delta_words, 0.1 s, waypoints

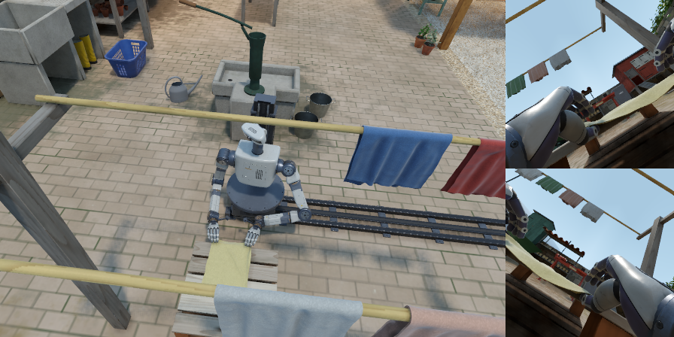R -160 1803 1062, 12 37 -92, 6 -93 -37, 24, tips 15 28 125, 21 66 125, 4 66 125, -13 67 122, -28 69 110. L 44 1800 1039, -32 38 -87, 13 93 36, 24, tips 15 -28 124, 21 -66 125, 4 -66 125, -13 -66 122, -27 -68 109. Base. Camera 2065, 3 72 70, 100 -4 0

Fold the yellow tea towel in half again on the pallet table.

R right 0 close 11t500506499i500496500m500496500r500493500l500493500 L ccw 1 close 10t500495500i500504500m500506500r500507500l500506500 B500500500
